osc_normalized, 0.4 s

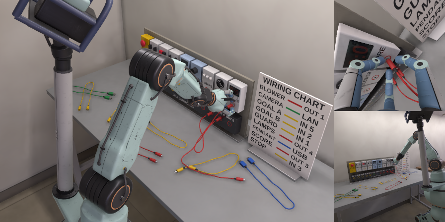R 620 175 193, 82 9 -57, -56 -6 -82, 30, tips 0 -21 145, 21 11 146, -21 12 146. Base. Camera -272 -687 1044, 45 67 -59, 83 -56 -1

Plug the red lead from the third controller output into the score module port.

[-0.007, -0.007, -0.015, -0.020, -0.153, 0.000, 0.51, 0.000, -0.027, 0.010, 0.003, 0.007, 0.010, 0.000, 0.000, 0.000, 0.000, 0.000, 0.000]
